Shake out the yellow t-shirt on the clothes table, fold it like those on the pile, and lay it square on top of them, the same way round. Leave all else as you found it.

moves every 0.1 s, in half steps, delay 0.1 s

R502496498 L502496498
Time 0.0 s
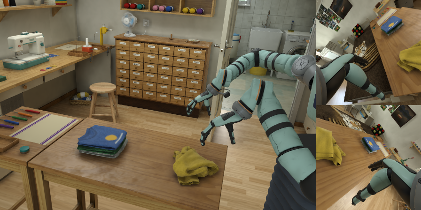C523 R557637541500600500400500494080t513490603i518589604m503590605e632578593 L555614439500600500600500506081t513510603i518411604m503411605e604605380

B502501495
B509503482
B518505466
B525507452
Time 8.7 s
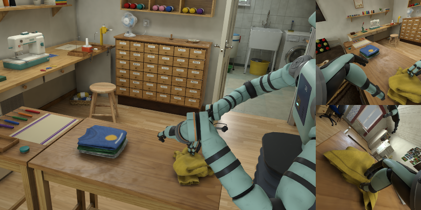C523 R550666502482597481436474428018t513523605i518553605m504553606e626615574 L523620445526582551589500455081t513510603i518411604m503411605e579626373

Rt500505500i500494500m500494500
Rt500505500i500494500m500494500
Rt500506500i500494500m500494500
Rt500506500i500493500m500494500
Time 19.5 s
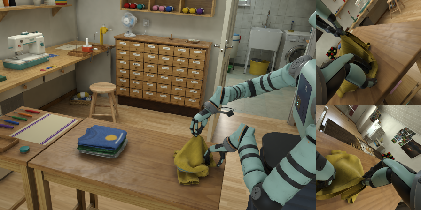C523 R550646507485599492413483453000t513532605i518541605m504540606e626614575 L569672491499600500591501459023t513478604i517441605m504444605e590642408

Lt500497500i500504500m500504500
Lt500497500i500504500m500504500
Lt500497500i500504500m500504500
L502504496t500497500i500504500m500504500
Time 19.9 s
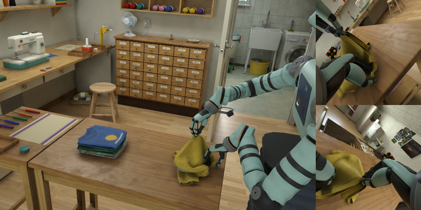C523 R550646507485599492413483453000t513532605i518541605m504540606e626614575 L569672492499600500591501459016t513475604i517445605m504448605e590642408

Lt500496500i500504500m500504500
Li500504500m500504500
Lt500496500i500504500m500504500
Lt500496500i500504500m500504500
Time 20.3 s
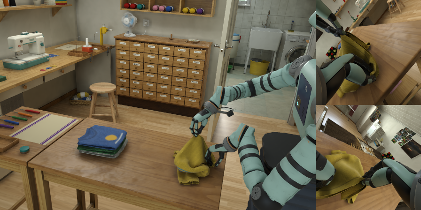C523 R550646507485599492413483453000t513532605i518541605m504540606e626614575 L569672491499600500591501459007t513471604i517450605m504452605e590642408

L504502498t500496500i500504500m500504500
Lt500495500i501504500m500504500
L502504498t499495500i501504500m500505500
Lt499495500i500505500m500505500
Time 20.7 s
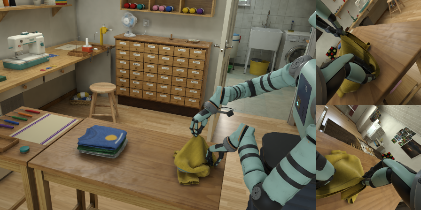C523 R550646507485599492413483453000t513532605i518541605m504540606e626614575 L569672491499600500591501459000t513468605i518455605m504456605e590642408

Lt499493500i500505500m500505500
Lt499497499i500506499m500500499
L502504496t500488496i499507497m500503498
Lt502472489i497517492m501510496
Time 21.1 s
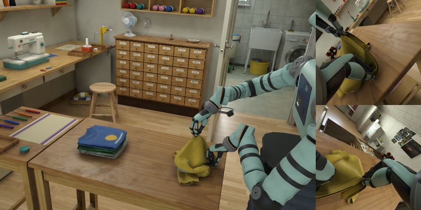C523 R550646507485599492413483453000t513532605i518541605m504540606e626614575 L569672492499600500591501459000t513468606i519457606m503459605e590642408

L502502498t504460480i496525487m501514494
Lt505458476i496527484m502513493
hold
Li495528484
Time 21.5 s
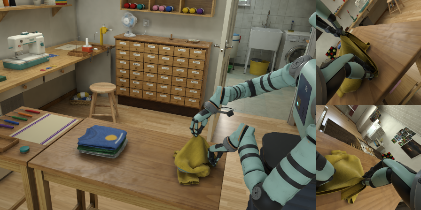C523 R550646507485599492413483453000t513532605i518541605m504540606e626614575 L570672492499600500591501459000t512462605i519456606m504465604e590642408

L502504496i495528484
hold
hold
L500504498
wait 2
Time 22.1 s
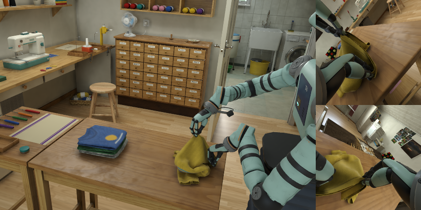C523 R550646507485599492413483453000t513532605i518541605m504540606e626614575 L570672491499600500591501459000t512460604i519457606m504465604e590642408

hold
hold
hold
hold
hold
L502502498
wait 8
Lm501506496
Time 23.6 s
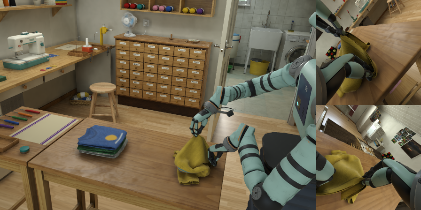C523 R550646507485599492413483453000t513532605i518541605m504540606e626614575 L570672491499600500591501459000t511459604i520456606m504468601e590642408

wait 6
Lt508466479
hold
hold
Lt508468479
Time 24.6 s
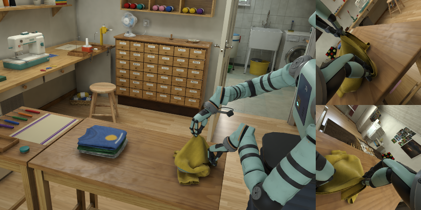C523 R550646507485599492413483453000t513532605i518541605m504540606e626614575 L570672492499600500591501459000t510456603i519457606m504469600e590642408

hold
L500502496
R502494500 L500496496500502500500
R502492500502502500500 L498486496500504500500t507475483
R502488498502504500500 L496476494500504498500i496520487
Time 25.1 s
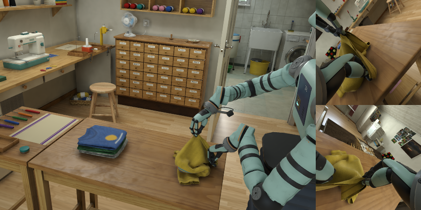C523 R550646507485599492413483453000t513532605i518541605m504540606e626614576 L569672491499600500591501458000t511449600i518463603m504468602e590642407

R502484498500504500500 L494468492500504498500
R502482500500504502500 L493462490500506500500
R502480502500506502500 L489456487500508500500
R504478502500508500500 L487450485500510502500e480490491
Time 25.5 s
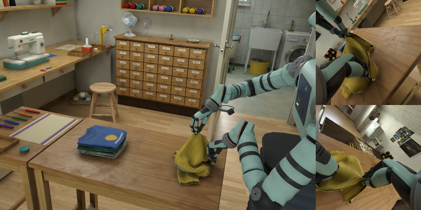C523 R550643507484598493412482456000t513532605i518541605m504540606e625613576 L568665490500600500589500454000t511448600i518464603m504468601e589641406

R504476502500508500500 L485448483502510502500e477488489
R504476502500508500500 L483448481504508504500e479488487
R506476504500508500500 L483450481504508504500
R508474504500508500500 L483450481502510504500
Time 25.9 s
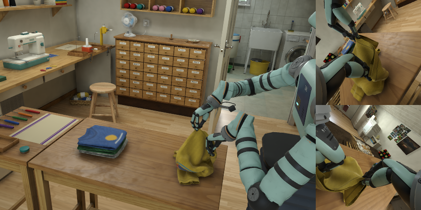C523 R550638508484598493409482462000t513532605i518541605m504540606e625612577 L564654486498600502585503448000t511448600i518464603m504468601e584639403

R508476504502510500500 L483452481502510506500
R508476504502510500500 L481452481504510506500
R510476507500508500500 L477450477504510504500
R510474507500508500500 L477452477504510504500e471478478
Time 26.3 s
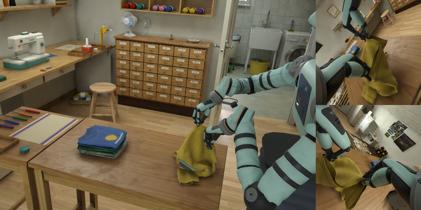C523 R552633510483598495407483468000t513532605i518541605m504540606e624610578 L559643482495600505581507441000t511448600i518464603m504468601e580636400

R510476509500510500500 L479456477504508504500e471476476
R512478507500508500500 L479458479504508504500e477478479
R512480507500506500500 L481462481502508504500
R510482505500506500500 L483468483502506504500
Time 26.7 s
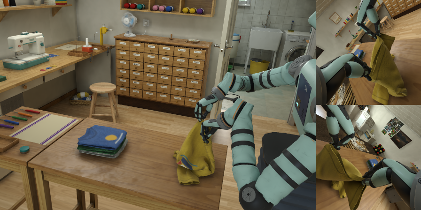C523 R554629512483598496405482474000t513532605i518541605m504540606e625608579 L554634477492599508576511436000t511448600i518464603m504468601e574631395

R508484504500506500500 L487476485502504504500
R506488504 L491482489
R504492502 L494488494500502500500
L500494496500502500500
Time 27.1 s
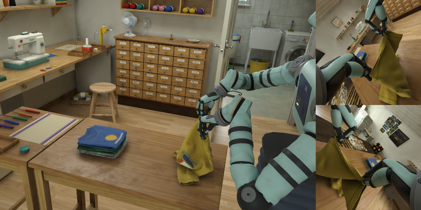C523 R555626513483598496404482477000t513532605i518541605m504540606e625607580 L551630475490599509574513434000t511448600i518464603m504468601e572629392

hold
hold
hold
R502498498500502500500
hold
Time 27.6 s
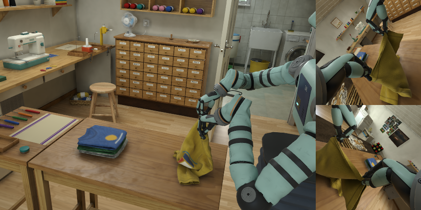C523 R555626513483598496404482477000t513532605i518541605m504540606e625607580 L551630475490599509574513434000t511448600i518464603m504468601e572629392

R502494498 L500494500
R502490498 L500490500502500502500
R500484500500502502500 L500484498
R500476500500502504500 L498474498504500504500
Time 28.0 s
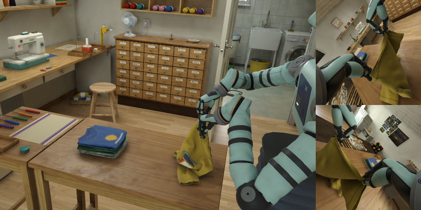C523 R555625513483598496404482478000t513532605i518541605m504540606e624606580 L551629475489599510574514434000t511448600i518464603m504468601e572628392

R500466498500502506500 L496466498504498504500
R500458498500504506500 L496458498504498506500
R498454498500506508500 L496450498506500506500
R498446498499506510500 L494442498508500508500
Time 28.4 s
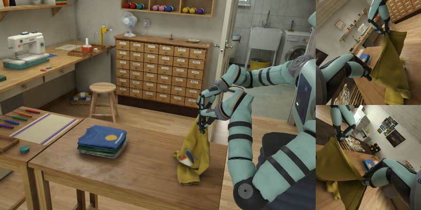C523 R554618513478598496404478481000t513532605i518541605m504540606e621602580 L549621475486598513573519435000t511448600i518464603m504468601e568625394

R498442498499506510500 L492438498508498508500
R498440498497506510500 L492438498508498508500
R498440498497506510500 L492436498508498508500
R498440500499506510500 L494436498508498508500
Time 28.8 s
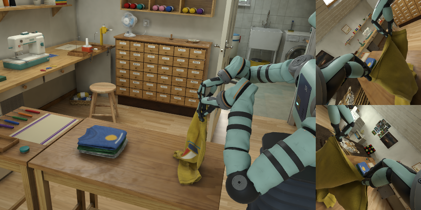C523 R553606513471596496406471485000t513532605i518541605m504540606e617596581 L547608474480596518573527437000t511448600i518464603m504468601e563619397

R498440498499506510500 L494436498507498510500
R498440498499506510500 L492436496507498510500
R498440498499506510500 L492438496508498508500e477468515
R498440498499506510500 L494438498508498508500e479468517
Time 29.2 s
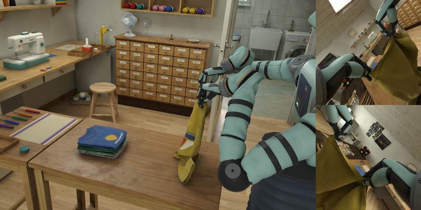C523 R552593513464593497407464490000t512532605i518541605m504540606e613589581 L545594474473593523571536440000t510448600i518464603m504468601e557612399

R498440498497506510500 L494436498508498508500e479464513
R498440498497506510500 L492436498508498508500e479462511
R498444498499506510500 L494440498508498508500e482466509
R498448498499506510500 L496446498506500508500e486468509
